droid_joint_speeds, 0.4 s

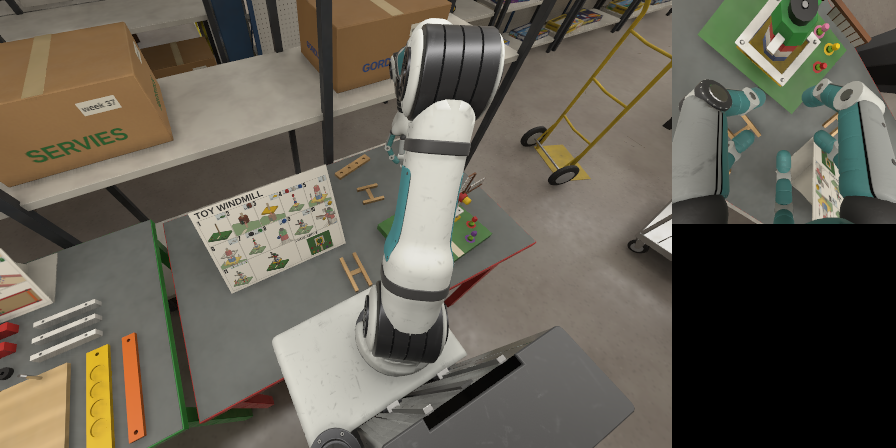R joints 34 30 91 -15 74 -113, 458 -339 297, -34 -8 -94, 6 99 -11, 70, tips 0 -43 147, 41 -14 146, 25 35 147, -26 35 146, -41 -13 147. Torso joints 734. Base. Camera 5 152 888, 49 -25 -83, -46 -89 0

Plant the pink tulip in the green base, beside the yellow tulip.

done
